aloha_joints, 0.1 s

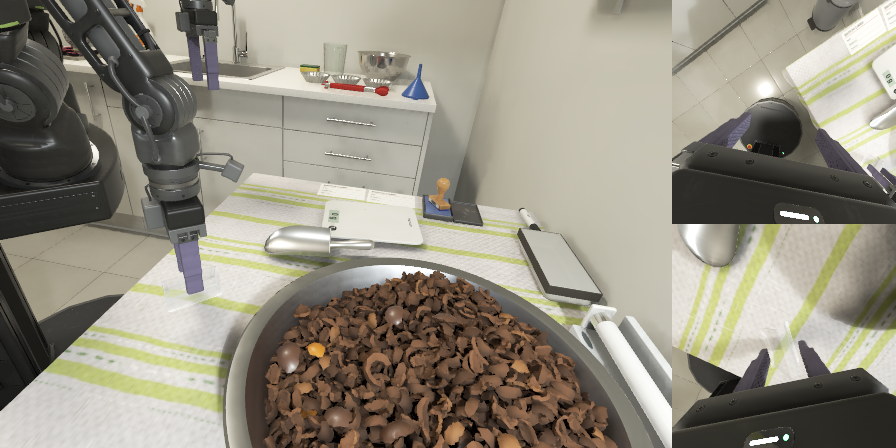R joints 17 -4 -41 136 -26 32 -35, 212 -467 807, 0 0 -100, -6 -100 0, 50. L joints -68 22 -31 101 -5 72 40, 390 -38 1024, 0 0 -100, 0 -100 0, 110. Torso joints 505. Camera 125 -958 1177, 52 69 -50, 82 -56 7
[-1.181, 0.391, -0.536, 1.757, -0.083, 1.262, 0.692, 1.00, 0.295, -0.076, -0.709, 2.380, -0.446, 0.560, -0.606, 0.45, 0.505]

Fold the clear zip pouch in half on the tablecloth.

[-1.181, 0.391, -0.536, 1.757, -0.083, 1.262, 0.692, 1.00, 0.295, -0.075, -0.710, 2.378, -0.444, 0.562, -0.608, 0.09, 0.505]
